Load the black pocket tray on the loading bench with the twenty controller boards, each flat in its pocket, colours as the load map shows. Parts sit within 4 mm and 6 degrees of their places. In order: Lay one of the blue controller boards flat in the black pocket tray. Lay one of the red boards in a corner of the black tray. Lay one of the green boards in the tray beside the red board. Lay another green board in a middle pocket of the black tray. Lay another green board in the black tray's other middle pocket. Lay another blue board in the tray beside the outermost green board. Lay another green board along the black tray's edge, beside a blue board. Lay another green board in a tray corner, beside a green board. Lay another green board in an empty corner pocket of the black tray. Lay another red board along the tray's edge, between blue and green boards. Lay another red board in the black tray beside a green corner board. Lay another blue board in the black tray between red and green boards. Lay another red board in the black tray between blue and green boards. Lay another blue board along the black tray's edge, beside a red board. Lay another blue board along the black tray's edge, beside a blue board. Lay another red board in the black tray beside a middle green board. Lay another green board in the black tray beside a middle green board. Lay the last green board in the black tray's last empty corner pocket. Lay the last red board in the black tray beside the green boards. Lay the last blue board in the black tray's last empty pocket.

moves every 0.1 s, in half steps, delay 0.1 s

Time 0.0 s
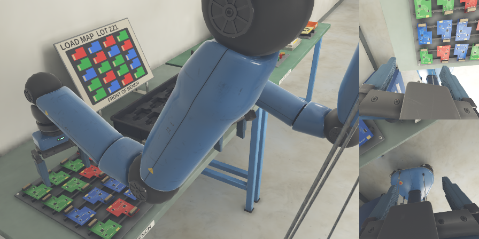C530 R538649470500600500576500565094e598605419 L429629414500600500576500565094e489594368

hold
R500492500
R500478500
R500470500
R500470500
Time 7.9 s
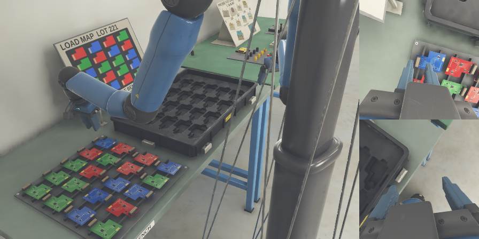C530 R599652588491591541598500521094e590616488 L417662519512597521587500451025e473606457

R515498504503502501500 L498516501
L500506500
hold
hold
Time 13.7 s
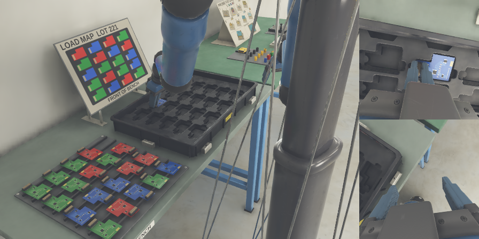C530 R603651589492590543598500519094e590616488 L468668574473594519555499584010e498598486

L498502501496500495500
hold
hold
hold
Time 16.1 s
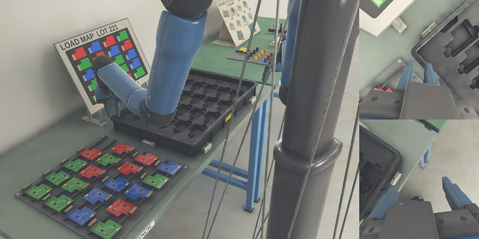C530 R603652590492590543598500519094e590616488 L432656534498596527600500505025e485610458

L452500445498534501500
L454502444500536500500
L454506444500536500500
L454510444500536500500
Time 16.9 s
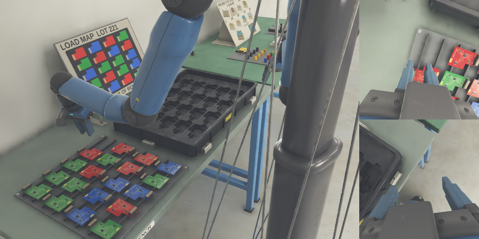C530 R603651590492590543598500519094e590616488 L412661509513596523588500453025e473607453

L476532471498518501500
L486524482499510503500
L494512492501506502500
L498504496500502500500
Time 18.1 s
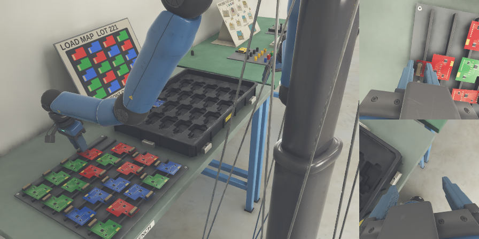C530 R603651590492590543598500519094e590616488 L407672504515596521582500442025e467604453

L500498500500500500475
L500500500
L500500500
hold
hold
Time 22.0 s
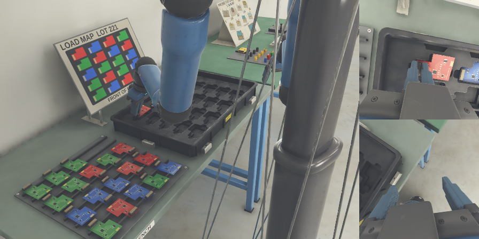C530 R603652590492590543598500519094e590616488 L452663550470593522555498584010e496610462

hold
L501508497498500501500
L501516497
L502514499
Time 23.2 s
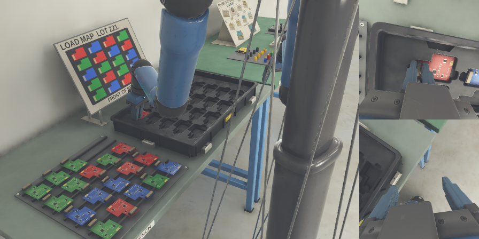C530 R603652590492590543598500519094e590616488 L452669550479597514555500584018e494608467

hold
hold
hold
hold
L498484501
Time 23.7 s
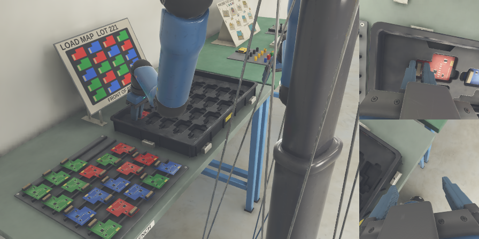C530 R603651589492590543598500519094e590616488 L452669550479597514555500584017e493608467

L497466499500500500508
L490452487500506500500
L476448471500514500500
L459458450498522501500
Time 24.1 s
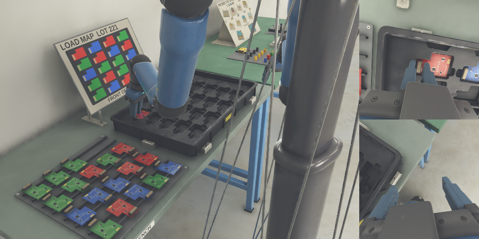C530 R603652590492590543598500519094e590616488 L451663549479597515556500583021e493609466

L445474435498530501500
L438488429500534500500
L437498427500534500500
L437500427500534500500
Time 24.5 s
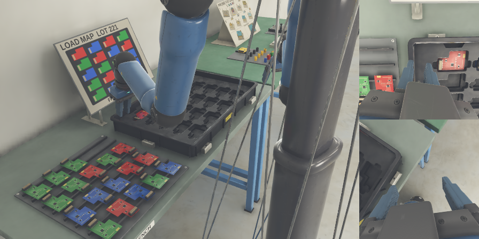C530 R603652590492590543598500519094e590616488 L440656536482597519573500569025e491611457

L440500428500536500500
L440500428498536501500
L439500426498534501500
L439500426500534500500
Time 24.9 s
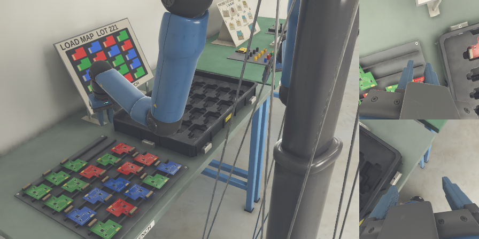C530 R603651590492590543598500519094e590616488 L427656519488597523589500546025e489613450

L439502426500536500500
L439502426498536501500
L439502426498534501500
L439502426500534500500
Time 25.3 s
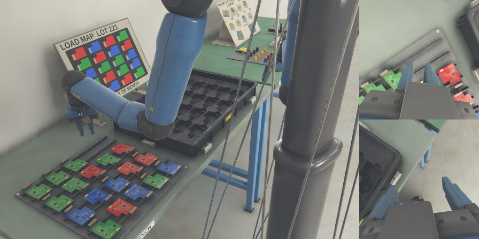C530 R603651590492590543598500519094e590616488 L413656503495597525598500521025e483612446

L438504424501536502500
L440508424499536503500
L440510424498534501500
L440512424500534500500
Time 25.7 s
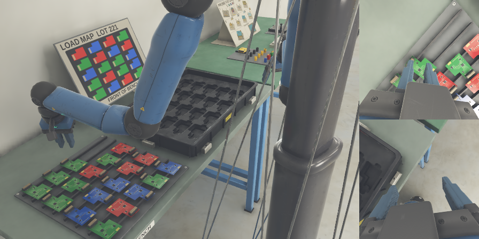C530 R603652590492590543598500519094e590616488 L400658486501597526600500494025e474609443

L438514424500536500500
L438518424498536501500
L441522425498534501500
L449524435498528501500
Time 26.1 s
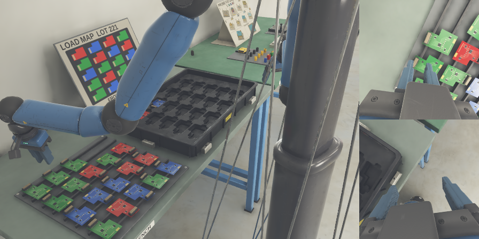C530 R603651590492590543598500519094e590616488 L386661469509596525595500467025e459603440

L459524446499524503500
L470520461499518503500
L481514476498510501500
L491506489500504500500
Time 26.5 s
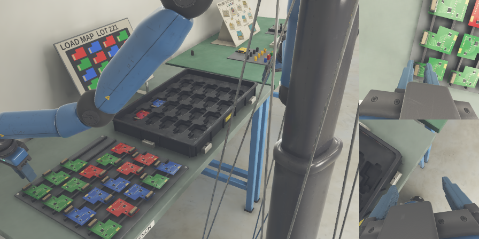C530 R602651589492590543598500519094e590616488 L377667457513596523587500450025e447594436

hold
hold
L500500500
hold
L500502500
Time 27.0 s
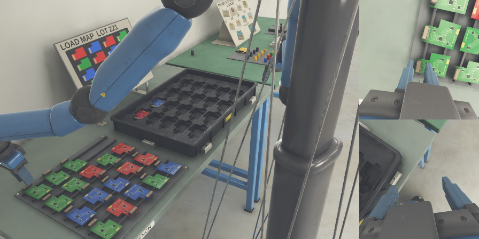C530 R603652590492590543598500519094e590616488 L376668455514596523586500449025e445592436

L500514500
L500524500498502501500
L500522500
L501514502
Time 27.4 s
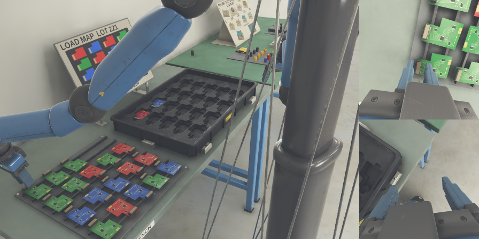C530 R603651590492590543598500519094e590616488 L376671455514597522586500448025e444591436

hold
L500500500
L500500500500500500475
hold
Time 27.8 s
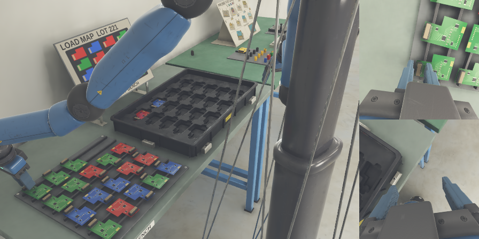C530 R603651590492590543598500519094e590616488 L376672455514597522585500448025e443590436

hold
hold
hold
hold
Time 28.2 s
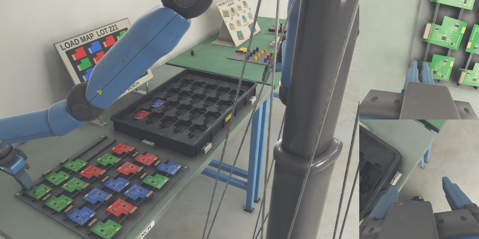C530 R603651590492590543598500519094e590616488 L376673456514597522585500448010e443590436

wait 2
L502484499
L503468501500498500500
L515456515502492499500
L535452535502484499500
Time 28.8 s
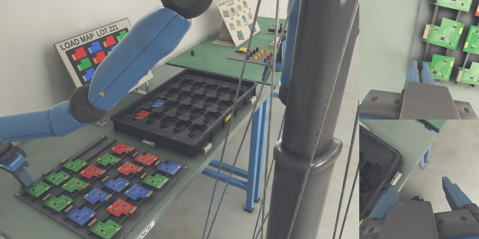C530 R602651590492590543598500519094e590616488 L376669456513597522586500448010e445592436

L556458552502474499500
L569466563504468498500
L574474570503466497500
L573480571503466497500
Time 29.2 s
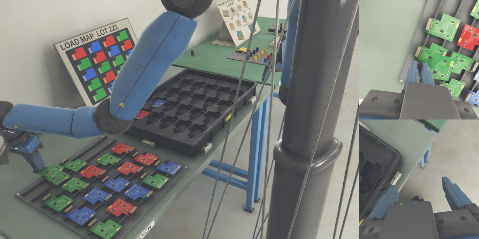C530 R603651590492590543598500519094e590616488 L386660466509596525594501465010e460603438

L573484571504464498500
L573488571504464498500
L574490570504464498500
L574492570504464498500
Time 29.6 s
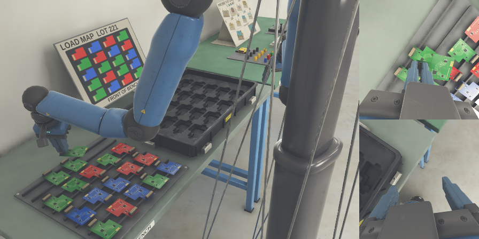C530 R603651590492590543598500519094e590616488 L402656482502596528600500491010e476611441

L574494568504464498500
L572496569504466498500
L572498569504466500500
L573500566504464500500
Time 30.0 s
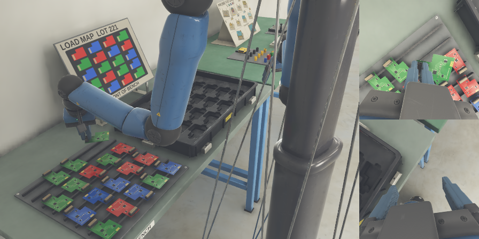C530 R603652590492590543598500519094e590616488 L419654497495595530598500519010e490614441

L573500566504464500500
L573498566504464500500
L573498566502464499500
L573500566502466499500
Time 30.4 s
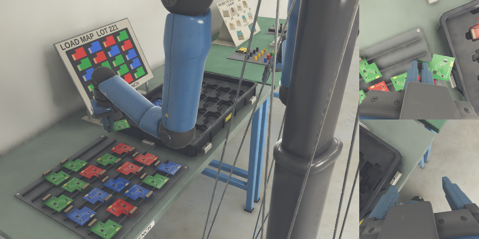C530 R603651590492590543598500519094e590616488 L435654512485594530589500545010e498616440

L574500568504466500500
L573500566504464500500
L572504564503464501500
L571510563503466501500
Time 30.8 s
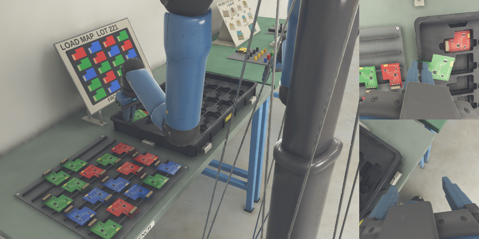C530 R603651590492590543598500519094e590616488 L451654527477594526574499567010e501616443

L560522552503472501500
L546534539502478499500
L528536525502486499500
L515528513502494499500
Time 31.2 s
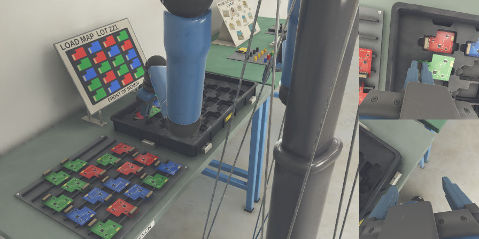C530 R603652590492590543598500519094e590616488 L464659539471593521557499582010e502614450

L504514505
hold
L499500498500500500500
hold
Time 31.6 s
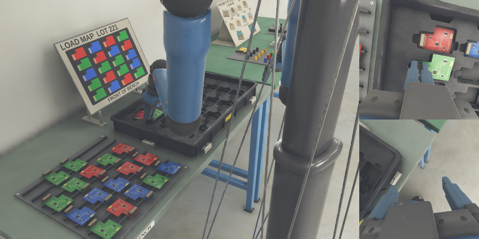C530 R603651590492590543598500519094e590616488 L466663541471593521555498583010e502614451

L502502499
L502508499
L501514497499500498500
L501514497
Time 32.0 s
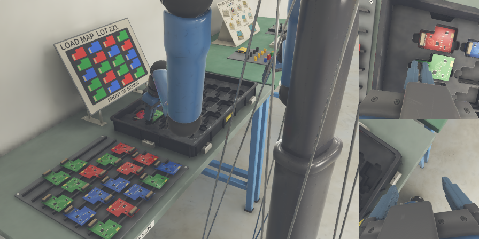C530 R603652590492590543598500519094e590616488 L466665541471593521555499584010e502614451

L499508498
L501506497
L504506498499500498500
L502512499492500491500
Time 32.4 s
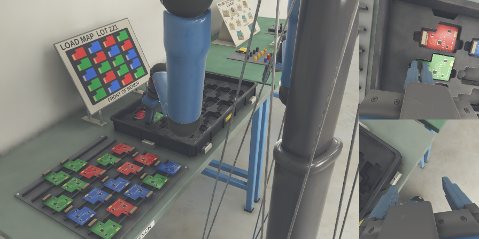C530 R603651590492590543598500519094e590616488 L466667540471594521555498584010e502614451

L498514501486500484510
L498510501490500487507
L498502501496500495500
hold
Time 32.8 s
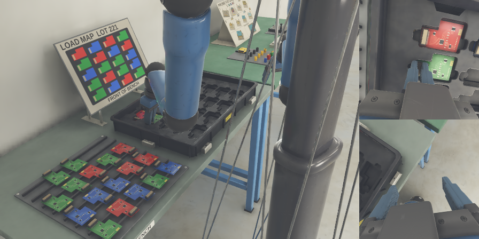C530 R603652590492590543598500519094e590616488 L466669541479597514555499584010e500613455

hold
L500500500
hold
hold
L500484500
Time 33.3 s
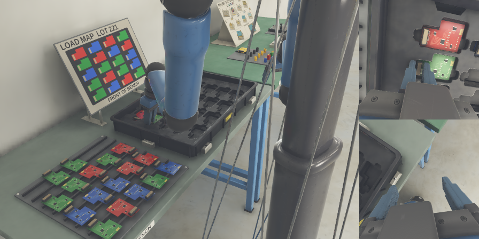C530 R603651590492590543598500519094e590616488 L466669540479597514555500584017e500613456

L497466499500500500508
L486452489500508500500
L471446480500518500500
L456458469500528500500
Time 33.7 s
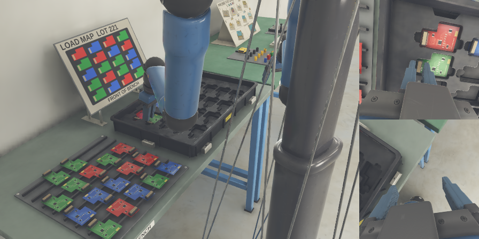C530 R603652590492590543598500519094e590616488 L465663540480597514557500582017e500613455

L443476460500534500500
L439490455500536500500
L438496458500538500500
L439500457501538502500
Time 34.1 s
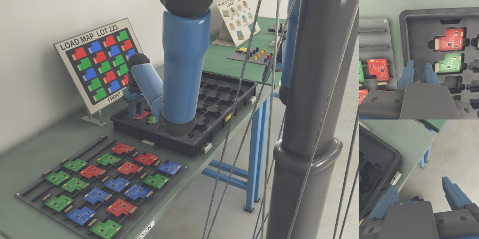C530 R603651590492590543598500519094e590616488 L454656531484597519575499566025e498614450

L441500456499538503500
L441500456498538501500
L439498457500536500500
L439500457501536502500
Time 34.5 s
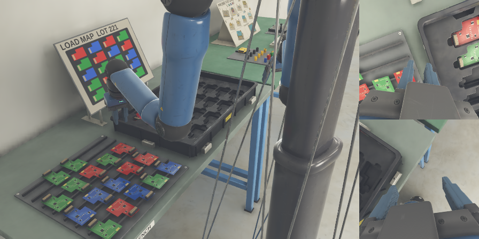C530 R603651590492590543598500519094e590616488 L440656521490597523591500541025e495614446

L441500456501538502500
L440500454498538501500
L440502454498536501500
L441504456500536500500
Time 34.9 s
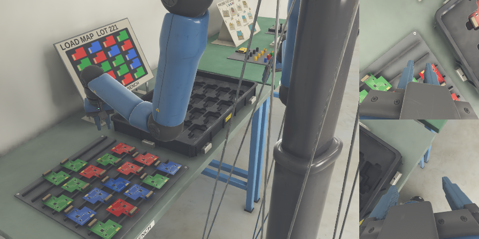C530 R603651590492590543598500519094e590616488 L427656511497597525599500514025e489614446

L442506453500538500500
L442510453500538500500
L440514454501536502500
L440520452499536503500
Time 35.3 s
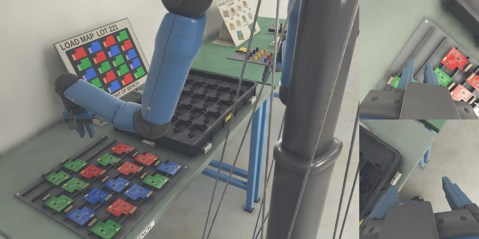C530 R603652590492590543598500519094e590616488 L414658501504597526599499485025e480611446

L442524453498536501500
L449526459500532500500
L456528465500528500500
L469526474499520503500
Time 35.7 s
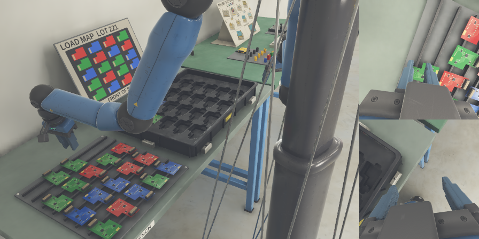C530 R603651590492590543598500519094e590616488 L401663491511596524591500459025e469607447

L479520483499512503500
L490510491500506500500
L497500499500502500500
hold
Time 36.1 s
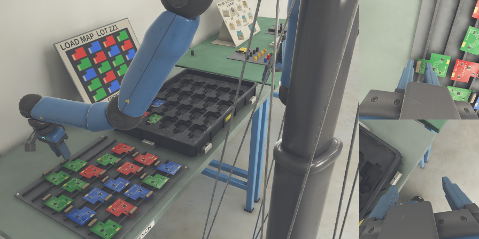C530 R602651590492590543598500519094e590616488 L396668487513596523586500449025e463604447

L502500499
hold
hold
L500514500
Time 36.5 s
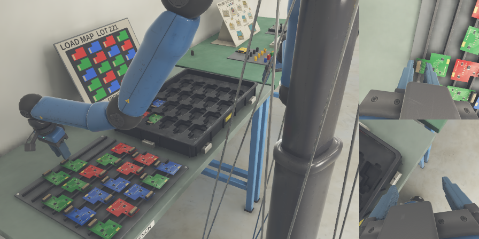C530 R603652590492590543598500519094e590616488 L396668487513597522586500449025e463604447

L500526500
L500522500
L500514500
hold
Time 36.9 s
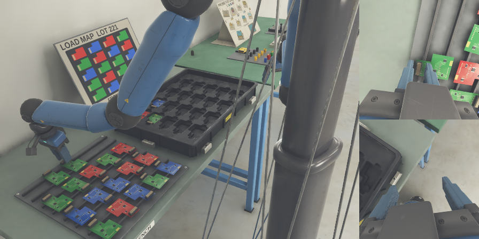C530 R603651590492590543598500519094e590616488 L396672487513597522586500449025e463604447

hold
L502500499500500500475
L502500499
hold
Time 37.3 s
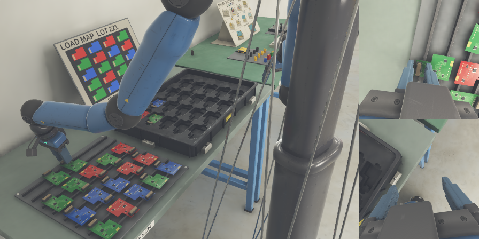C530 R603651590492590543598500519094e590616488 L396673487513597522586500449025e463604447

hold
hold
hold
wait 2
L500484500
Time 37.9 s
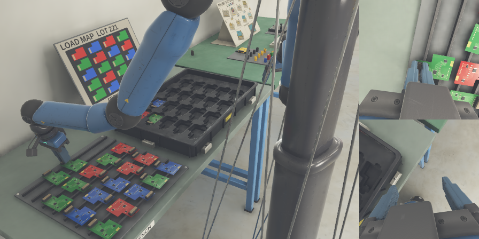C530 R603651590492590543598500519094e590616488 L396673487513597522586500449010e463604447

L503466501
L515452513500494500500
L532446528500488500500
L552450543502482499500
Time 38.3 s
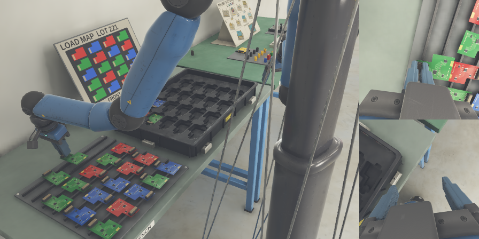C530 R602651590492590543598500519094e590616488 L398665489512597523588500452010e465605447

L568460555502476499500
L575470561501472497500
L578478564503470497500
L578486564504470498500
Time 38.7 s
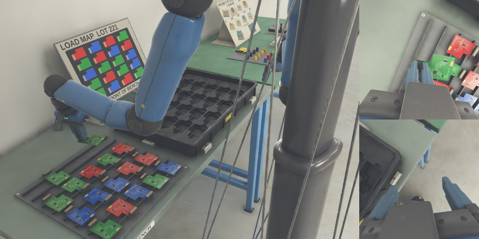C530 R603652590492590543598500519094e590616488 L413656501508596526595500470010e476610447

L578492564504472498500
L578494564504472498500
L579496566504470498500
L580500563502470499500
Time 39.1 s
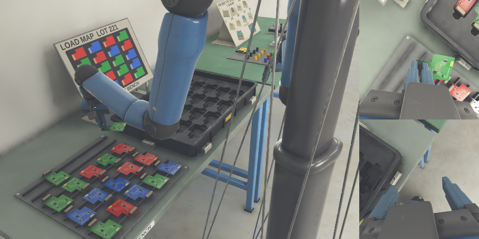C530 R603651590492590543598500519094e590616488 L431654516502596529600500492010e487613447

L578500564502470499500
L578500564504470498500
L578498562504470498500
L579500561504470498500
